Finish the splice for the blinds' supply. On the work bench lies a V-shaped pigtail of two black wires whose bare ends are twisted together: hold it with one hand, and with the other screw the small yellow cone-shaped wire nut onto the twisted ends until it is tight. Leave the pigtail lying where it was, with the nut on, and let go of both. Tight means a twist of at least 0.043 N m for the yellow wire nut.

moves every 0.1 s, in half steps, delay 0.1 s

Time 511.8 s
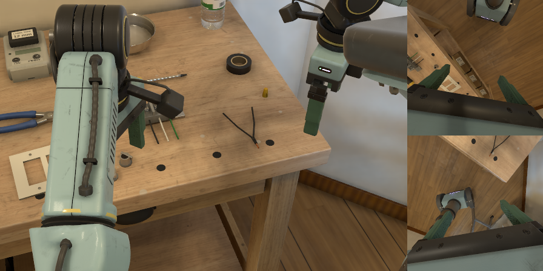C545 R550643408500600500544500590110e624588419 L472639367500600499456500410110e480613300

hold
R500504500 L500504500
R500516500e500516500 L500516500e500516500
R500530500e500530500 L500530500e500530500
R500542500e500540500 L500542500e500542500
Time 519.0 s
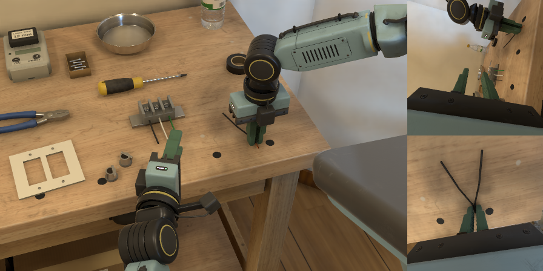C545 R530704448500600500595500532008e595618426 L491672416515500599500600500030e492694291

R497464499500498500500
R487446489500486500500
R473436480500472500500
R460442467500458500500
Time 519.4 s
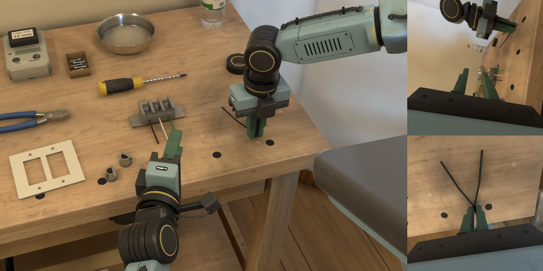C545 R529697448499600500593501536008e596616425 L491672416515500599500600500030e492694291

R449452460499448498500 L500498500
R445460457499444498500
R442462456500442500500
R443460458500442500500
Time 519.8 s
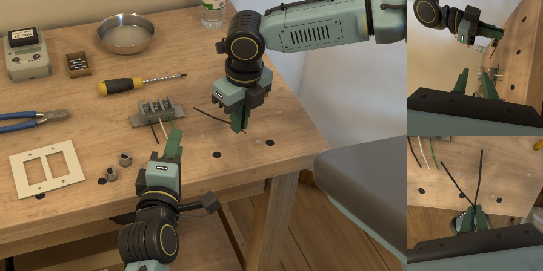C545 R519686439500600500574500567008e589611423 L491672416515500599501600500030e492694291

R443460458500442500500
R444460455500444500500
R445462457500446500500
R457470467500456500500 L500498500
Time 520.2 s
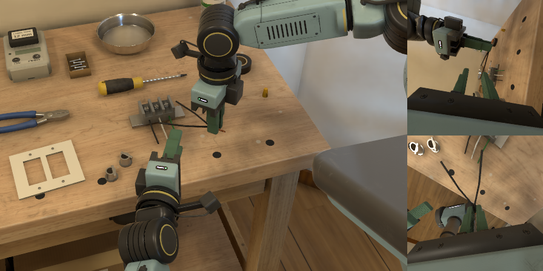C545 R507677430500600500538500592008e579607420 L491672416515500599501600500030e492694291

R470480478498470501500 L500498500500498500500
R487490489498484501500 L500500500
R496496497
hold
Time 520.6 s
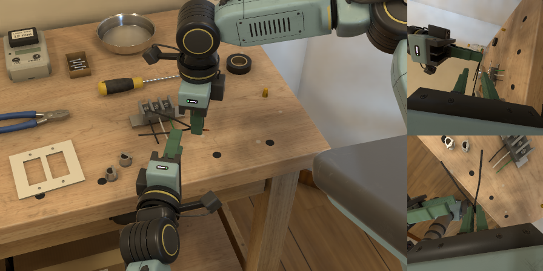C545 R500672424500600500514500599008e574606418 L491671416514500599500600500030e492694291

hold
hold
Le476482493
Le455464488
L500500500e452458487
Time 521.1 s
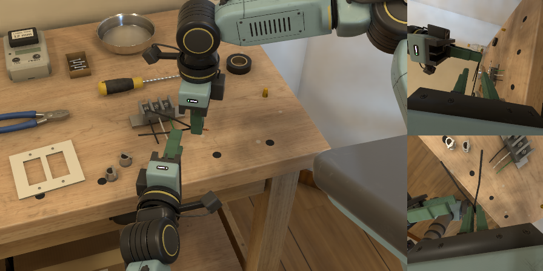C545 R500672424500600500514500599008e574606418 L491672416514500599500600500030e490692291

Le459456491
Le464456492
Le469458494
L500500500498502501500
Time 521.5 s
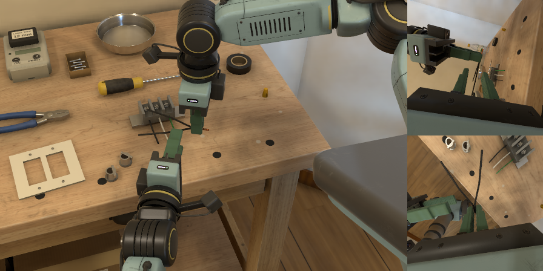C545 R500672424500600500514500599008e574606418 L491671416514500599501600500030e481683288

L502500504e485470501
L502504512e494474510
L503508523e503474519
L505508534501500502500
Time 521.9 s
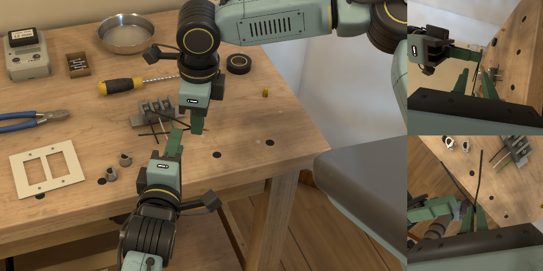C545 R500672424500600500514500599008e574606418 L491672417514500599500600499030e478677289

L506506540
L506504540
L506502536498500501500
L504500528
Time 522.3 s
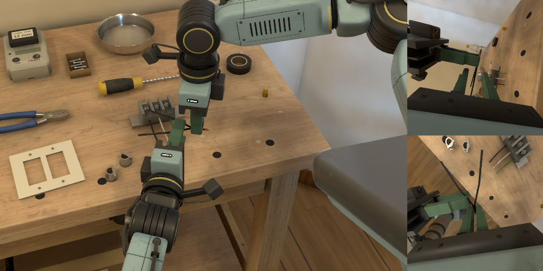C545 R500672424500600500514500599008e574606418 L492673425515500599499600500030e481668297

L501500518
L500500509
hold
hold
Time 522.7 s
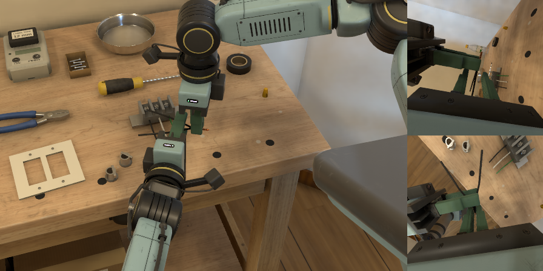C545 R500672424500600500514500599008e574606418 L492673430515501599499600500030e484662302

L502500499500500500470
hold
hold
hold
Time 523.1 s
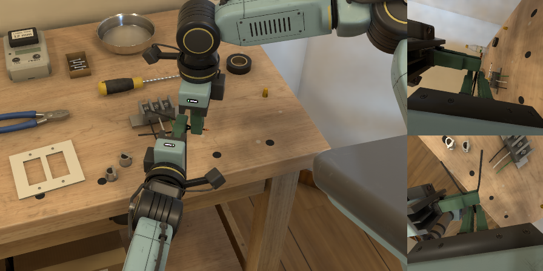C545 R500672424500600500514500599008e574606418 L492673430514501599499600499005e484662302

L500500500
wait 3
R500500500500500500521
hold
hold
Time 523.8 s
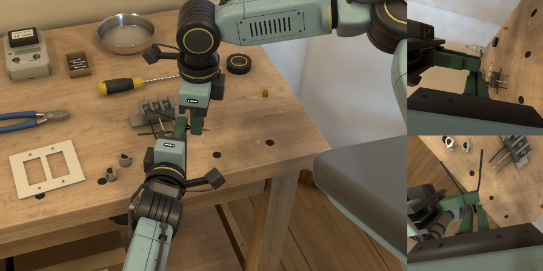C545 R500672424500600500514500599018e574606418 L492673430514501599499600499003e484662302

hold
R500496500
R500480500
R503464505500496500500
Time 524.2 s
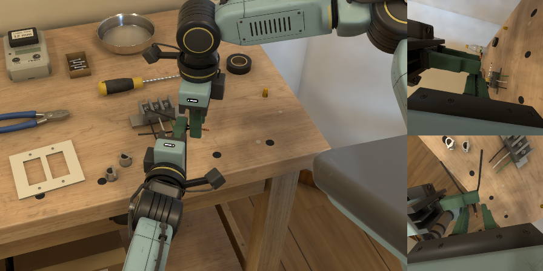C545 R500671424500600500514500599029e574606418 L492673430515501599499600499003e484662302

R513462520502482499500
R525472537502470499500
R531490549499460498500
R535504556499454498500 L500500500500500496500
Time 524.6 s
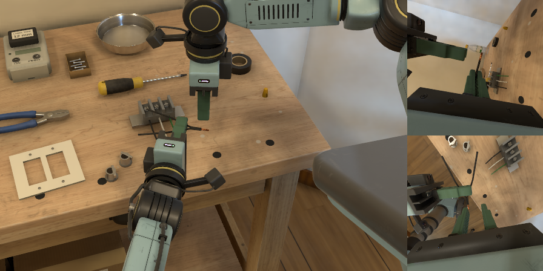C545 R505664432500600500494500600029e578606419 L492673430514501599499600499003e484662302

R537510555499452498500 L498500501499500485500
R537508555500454500500 L500500500496500472500
R537508555500454500500 L500500500492500461500
R536510558502452499500 L500500500492500452500
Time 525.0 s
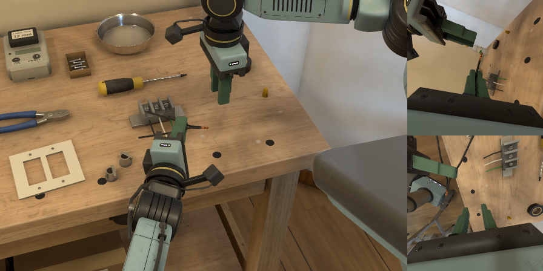C545 R513666444500600500459500591029e584611423 L492673430514501599519598497003e484661302

R535510556502452499500 L500500500493500449500
R537510555499454498500 L500500500493500449500
R537508555499454498500 L500500500491500450500
R535508556500452500500 L500500500491502450500
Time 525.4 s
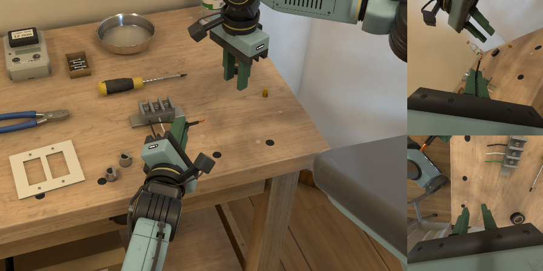C545 R519668455500600500433500574029e587615425 L492673430514500599550586493003e483660302

R535512556502452499500 L500500500493502449500
R538518557502452499500 L500500500493500449500
R537526555500452500500 L500500500491500450500
R535538556500454500500 L500500500490500448500
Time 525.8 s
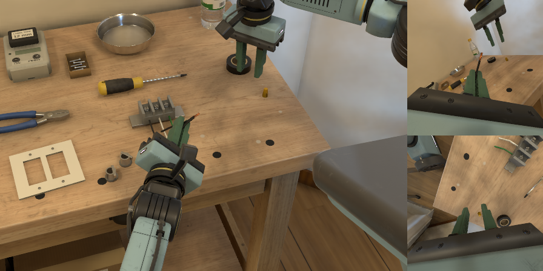C545 R527671467500600500411500546029e589619426 L492673430515500599579560488003e484658302

R534550554500454500500 L500500500490500448500
R535560552500454500500 L501500502492500452500e503484505
R534566550502458499500 L500500500496500468500e503476505
R527558542502464499500 L500500500500500487500
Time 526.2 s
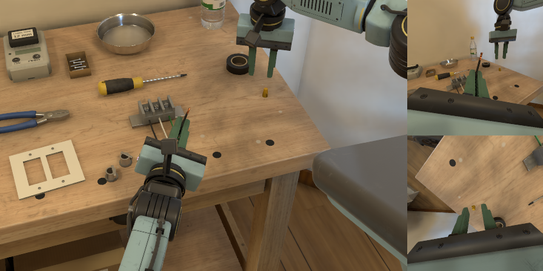C545 R535683479500600500401500513029e590625429 L492673430515500599595527486003e484656303

R515532524500480500500
L500500500500500500500
hold
R500500500502500499500
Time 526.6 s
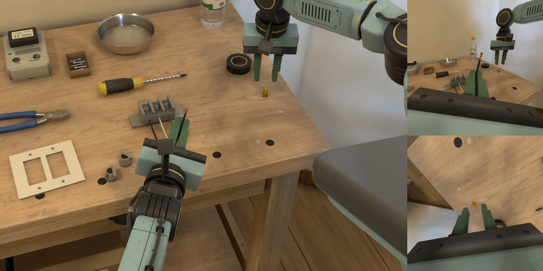C545 R537689483500600500400500501029e589629430 L492673430515500599596524486003e484654303

L500500500
hold
R500502500
R502512504500496500500
R506524511498494501500e489502501
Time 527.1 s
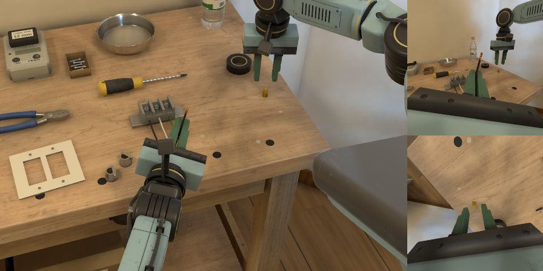C545 R537689484500600501400500500029e589630430 L492673430515500599596524486003e484654303

R508536514498492501500e485504501
R506542515500492500500e485510501
R506540511500494500500e488512502
R502534504
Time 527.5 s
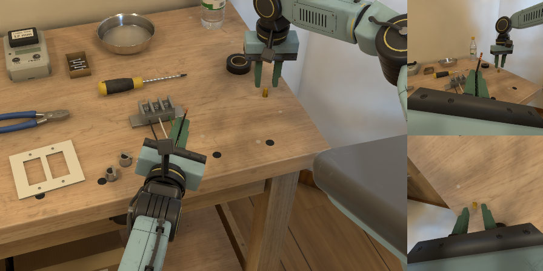C545 R539697486500600500400500495029e585631430 L492673430515500599596524486003e484654303

R500526500
R500516500
R500506500
hold
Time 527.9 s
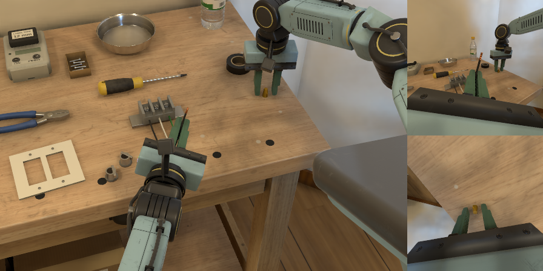C545 R539702487500600499400500494029e585633430 L492673430515500599596524486003e484654303

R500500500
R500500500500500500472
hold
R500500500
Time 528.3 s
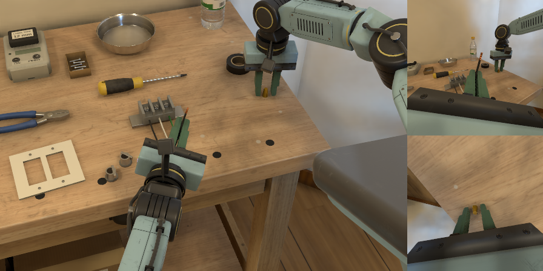C545 R539702486500600500400500494018e585633430 L492673430515500599596524486003e484654303

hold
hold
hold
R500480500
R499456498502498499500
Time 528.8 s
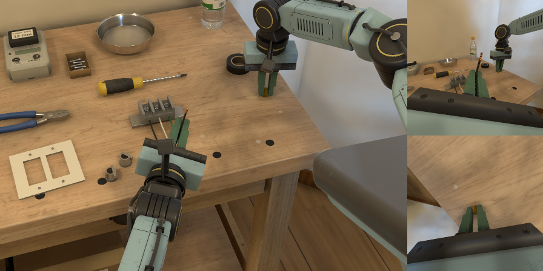C545 R539701487500600499400500494011e585632430 L492673430515500599596524486003e484654303

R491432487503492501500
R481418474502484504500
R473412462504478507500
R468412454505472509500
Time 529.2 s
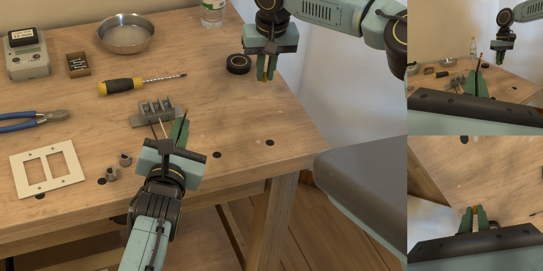C545 R536686483498600502401498485012e588627429 L492673430515500599596524486003e484654303

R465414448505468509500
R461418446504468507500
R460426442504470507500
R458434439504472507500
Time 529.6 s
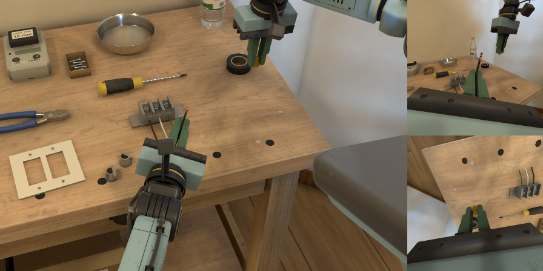C545 R528668471491599505407493463012e595620427 L492673430515500599596524486003e484654303

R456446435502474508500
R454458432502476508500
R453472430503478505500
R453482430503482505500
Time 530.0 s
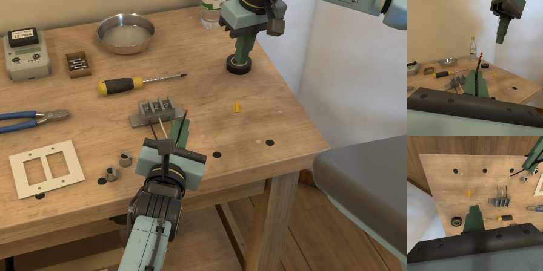C545 R519657457484599505417490445000e595615425 L492673430515500599596524486003e484654303

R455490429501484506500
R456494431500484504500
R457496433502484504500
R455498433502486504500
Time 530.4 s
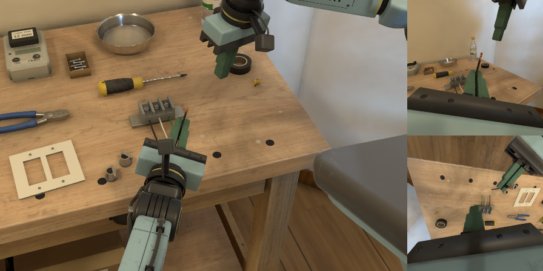C545 R510655441481598505425488435000e593611423 L492673430515500599596524486003e484654303

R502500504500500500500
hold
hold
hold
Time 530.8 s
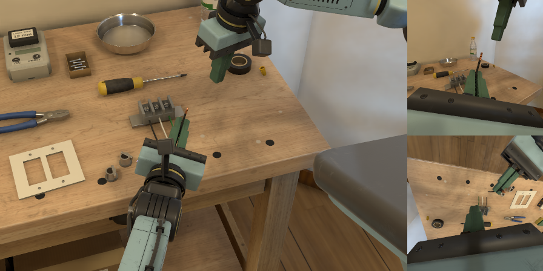C545 R509655440480598505426488434000e592610422 L493673430515500599596524486003e484654303

hold
R508504514499512503526
R515508533497526506500
R521512548495538512500
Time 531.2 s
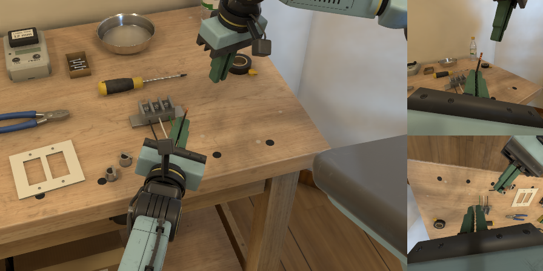C545 R510655442479598506422487439013e593610423 L492673430515500599596524486003e484654303

R524514557496548514500
R527514563494552515500
R527516563494552515500
R529516562496550514500
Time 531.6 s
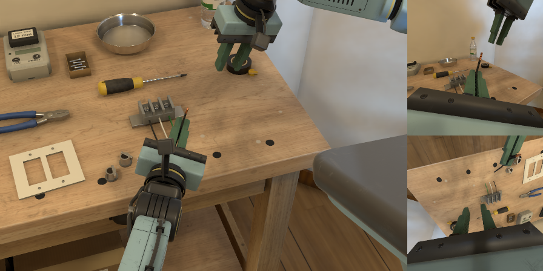C545 R515658454472595510407476471026e599615425 L492673430515500599596524486003e484654303

R529516562496550514500
R527516563494550515500
R526516561494550515500
R526522556492550514500
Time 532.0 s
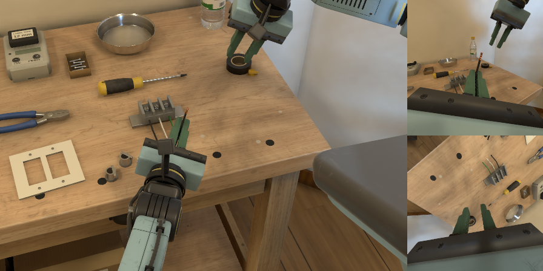C545 R520662468467593517407465508026e604620426 L492673430515500599596524486003e484654303

R525528550488550516500
R523532547484548516500
R521534543483548514500
R518534542483548514500
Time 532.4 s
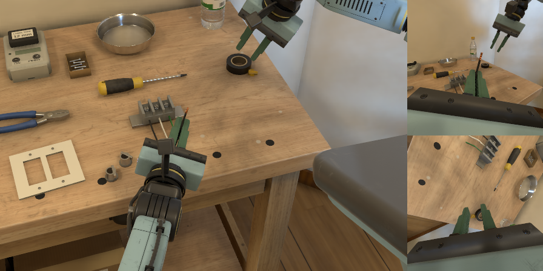C545 R526668479464591520421459545026e607625427 L492673430515500599596524486003e484654303

R517534541482546517500
R520536541482546517500
R520536541481548515500
R520536541481548515500
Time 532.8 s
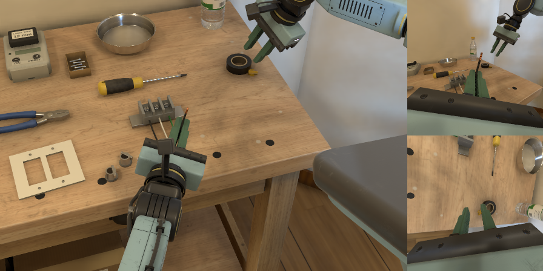C545 R530677489460590520452461579026e607629428 L492673430515500599596524486003e484654303

R519538540479546516500
R518544538477544517500
R517548536477542517500
R517552536475542516500
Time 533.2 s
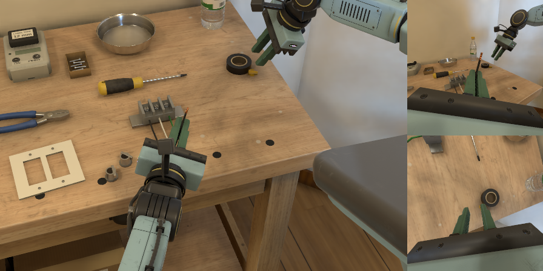C545 R533685497457588519482471594026e605631429 L492673430515500599596524486003e484654303

R516550534473540517500
R512542526478532514500
R507528517487522509500
R503512510493512504500
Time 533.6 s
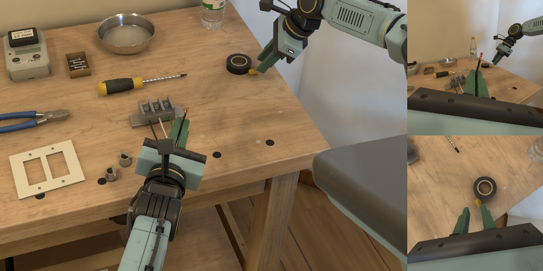C545 R536695503452586515510489599026e599636430 L492673430515500599596524486003e484654303

R502504504
hold
hold
R500500500
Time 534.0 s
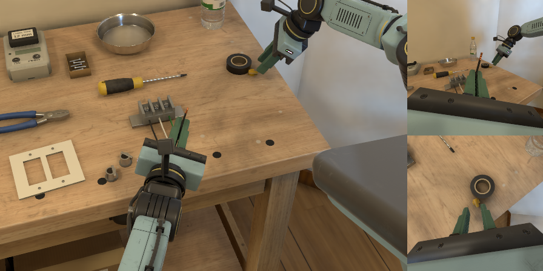C545 R537696504452586515514491599026e598637431 L492673430515500599596524486003e484654303

R496504502
R496506505
R494508506502500499500
R494506506
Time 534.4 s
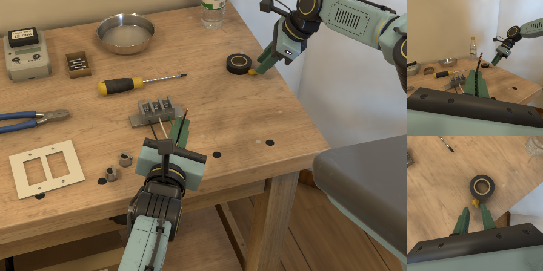C545 R536697505452586515514491599026e596637431 L492673430515500599596524486003e484654303

R494506506
R496508505
R495510503
R496508505503500501500
